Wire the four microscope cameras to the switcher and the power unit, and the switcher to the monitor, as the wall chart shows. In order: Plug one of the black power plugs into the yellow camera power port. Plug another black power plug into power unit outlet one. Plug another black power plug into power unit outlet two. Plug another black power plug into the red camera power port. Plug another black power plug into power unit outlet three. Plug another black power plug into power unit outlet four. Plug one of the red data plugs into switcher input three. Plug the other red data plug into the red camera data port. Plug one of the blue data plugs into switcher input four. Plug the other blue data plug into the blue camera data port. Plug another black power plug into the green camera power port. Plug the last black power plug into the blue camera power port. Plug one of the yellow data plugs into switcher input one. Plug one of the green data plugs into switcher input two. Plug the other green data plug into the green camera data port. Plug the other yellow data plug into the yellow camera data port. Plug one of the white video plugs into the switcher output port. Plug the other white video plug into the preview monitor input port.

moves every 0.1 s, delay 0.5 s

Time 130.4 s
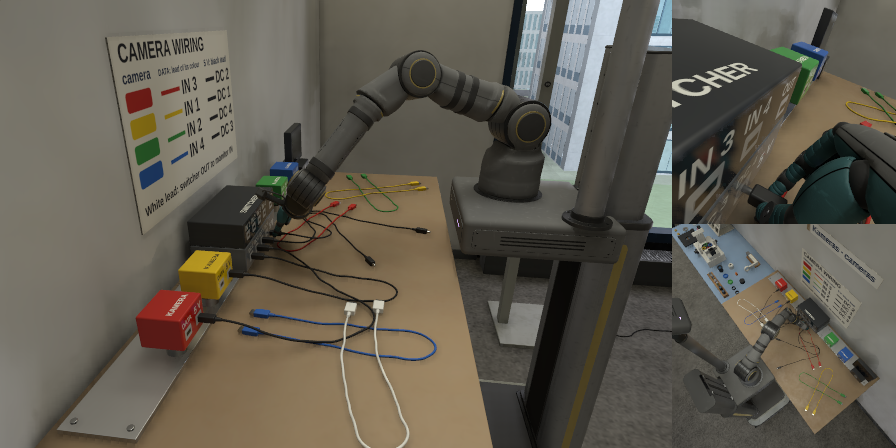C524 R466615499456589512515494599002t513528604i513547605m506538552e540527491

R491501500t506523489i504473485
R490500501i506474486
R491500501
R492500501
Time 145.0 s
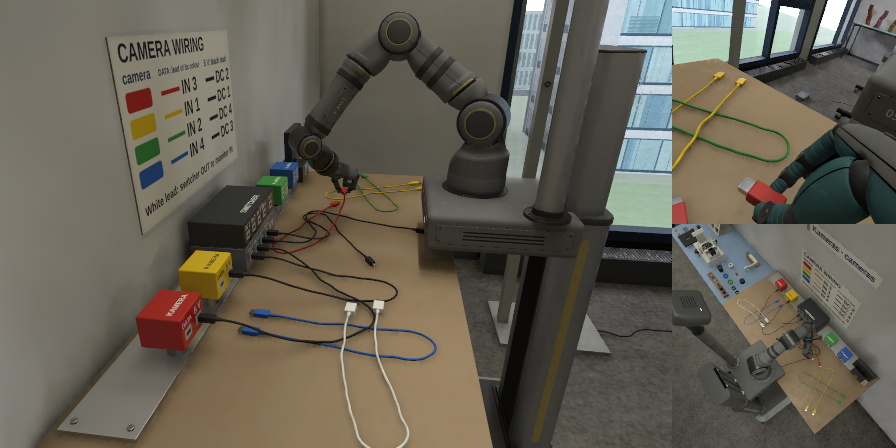C524 R508604541491587548599501516005t515527604i513550605m506538553e536508524

R488496471500476500500t499512496
R487497471500477500500
R487496471500477500500
R487496471499477500500
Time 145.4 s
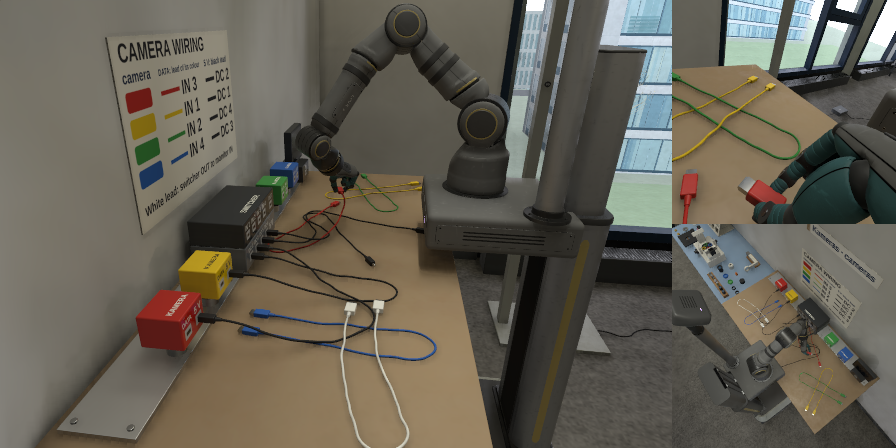C524 R505602536481587545593501537005t515527604i513550606m506538553e537505520

R487496471499476500500
R487497470499476500500
R487497471500476500500
R486497471500476500500
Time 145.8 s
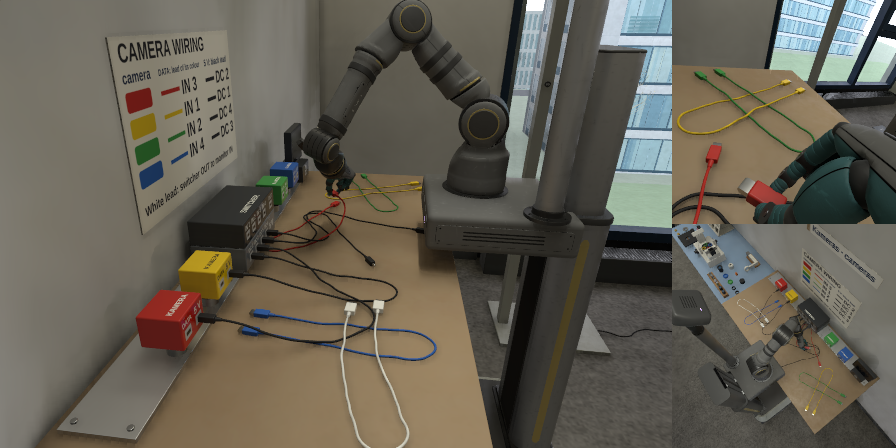C524 R500601526470587538579501561005t514527604i513551606m506538553e538503515

R486497471500476501500
R486497471500476501500
R486497471500476501500
R485497471500477500500
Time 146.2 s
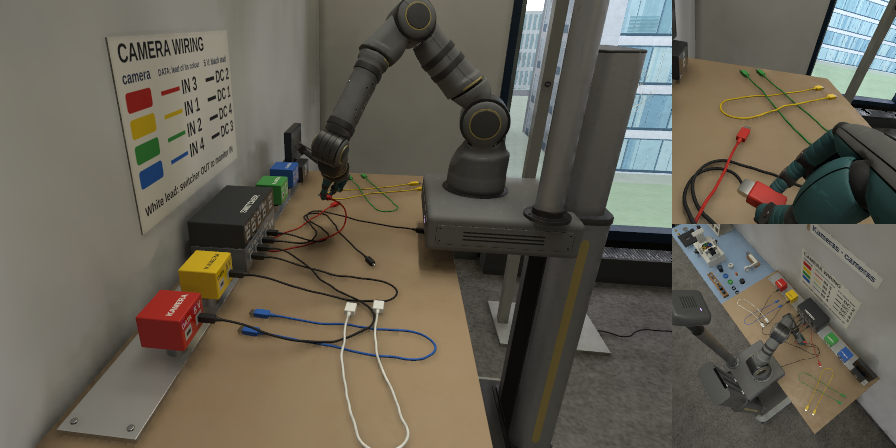C524 R496600517461588529561501579005t514527604i513551606m506538553e539502511

R483498471500479500500
R480499471499483500500
R475501470499487500500
R470503469499491500500
